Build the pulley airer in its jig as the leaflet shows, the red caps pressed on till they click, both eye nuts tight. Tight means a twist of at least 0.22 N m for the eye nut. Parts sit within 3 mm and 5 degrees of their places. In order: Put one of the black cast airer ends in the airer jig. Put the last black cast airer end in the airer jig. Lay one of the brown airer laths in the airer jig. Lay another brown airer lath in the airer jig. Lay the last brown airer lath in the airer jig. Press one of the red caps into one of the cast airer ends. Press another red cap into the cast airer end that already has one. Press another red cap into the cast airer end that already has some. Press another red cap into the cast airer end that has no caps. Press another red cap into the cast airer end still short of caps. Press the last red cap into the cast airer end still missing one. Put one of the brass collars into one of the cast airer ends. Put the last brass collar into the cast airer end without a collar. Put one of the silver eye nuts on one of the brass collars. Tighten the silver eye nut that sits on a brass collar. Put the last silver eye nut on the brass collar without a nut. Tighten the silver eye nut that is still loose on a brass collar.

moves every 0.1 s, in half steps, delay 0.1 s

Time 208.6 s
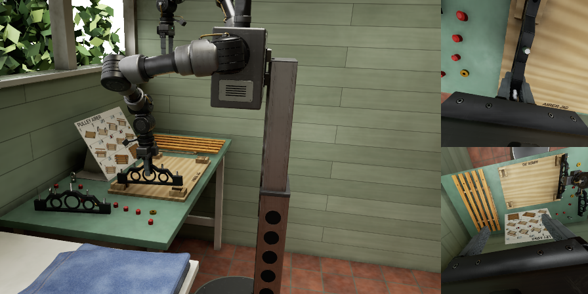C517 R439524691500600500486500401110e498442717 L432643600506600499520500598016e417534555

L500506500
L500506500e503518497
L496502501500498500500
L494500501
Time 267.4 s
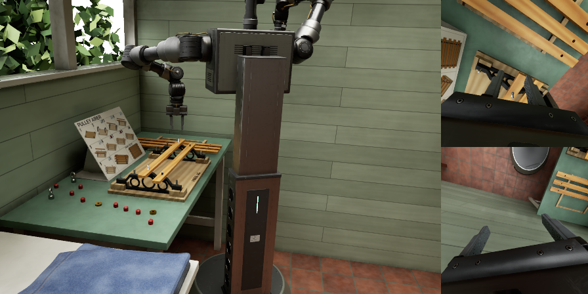C517 R585524777500600500404500473110e632442735 L446626724500600501600500507045e394531707

L482512523500486500500
L464520541500468500500
L437532565500448500500
L417544583500434500500
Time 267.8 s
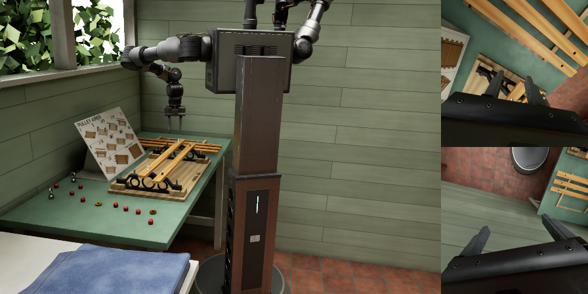C517 R584524778500600500404500473110e632442735 L442628730500600500598500520045e393532706

L404550594500426500500
L405550597500424500500
L405550597502422500500
L408550595502422500500
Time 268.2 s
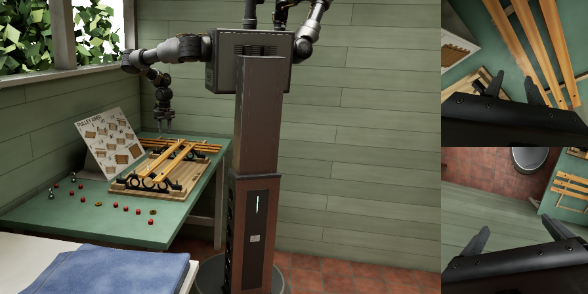C517 R584524778500600500404500473110e632442735 L424638747501600500578500563045e393536705

L406552595502420500500
L408552591502424500500e562534560
L419546580502434500500e571530564
L436536561501448502500e571530558
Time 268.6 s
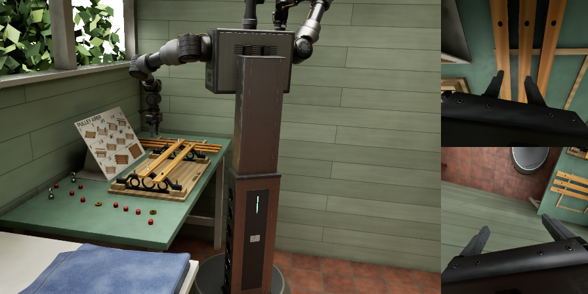C517 R584524778500600500404500473110e632442735 L407648764501600500537500593045e401543712

L465524535501470502500
L488516516501488502500
L500510502
L502506500
